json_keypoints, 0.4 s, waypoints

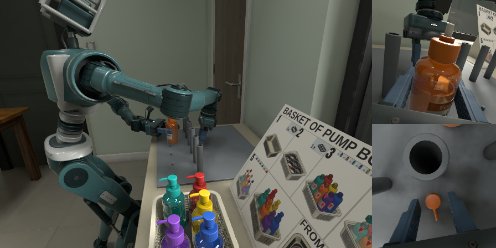R 414 -328 851, -22 13 -97, 51 86 0, 40. L 339 -227 895, 51 -86 0, -86 -51 0, 53. Base. Camera -114 -1010 1241, 52 78 -34, 82 -57 -4
{"right": {"points": [440.9, -343.7, 966.6, 399.0, -354.0, 850.6, 429.7, -302.2, 850.6]}, "left": {"points": [277.1, -124.5, 895.1, 307.6, -246.1, 894.8, 370.2, -208.5, 895.0]}, "base": [0.0, 0.0, 0.000]}

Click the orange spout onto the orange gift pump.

{"right": {"points": [438.8, -342.0, 957.3, 396.9, -352.5, 841.3, 427.5, -300.7, 841.2]}, "left": {"points": [277.1, -124.5, 894.9, 311.6, -243.8, 894.7, 366.2, -211.0, 894.9]}}
